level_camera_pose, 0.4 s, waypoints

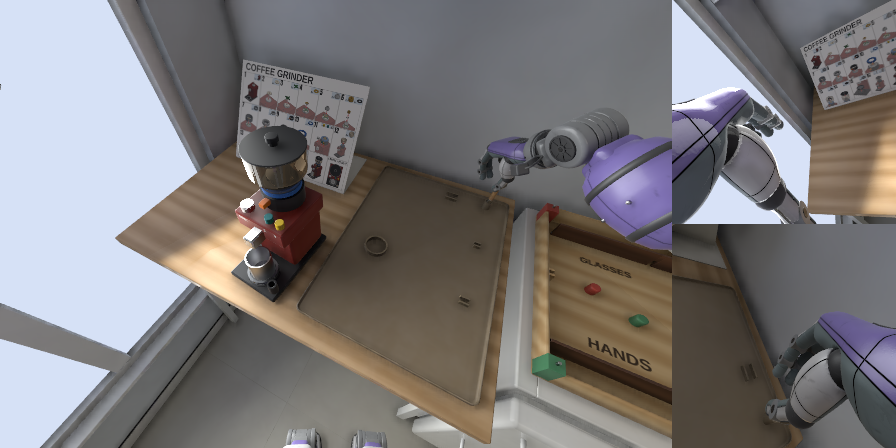R 358 411 461, 15 98 10, -21 -7 97, 24, tips 15 27 124, 24 66 125, 6 66 125, -10 40 67. L -441 151 286, 0 99 12, -3 12 -99, 96, tips 15 12 123, 21 -106 124, 4 -106 125, -13 -107 122. Base. Head 1 51. Camera 580, 0 78 63, 100 0 0
R590603365515598510479493597024t500500500i500500500m500500500r500500500 L390538321500599512497512401096t500500500i500500500m500500500r500500500 B500500500 E500500

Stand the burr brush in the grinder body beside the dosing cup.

R609603381501600509509491599024
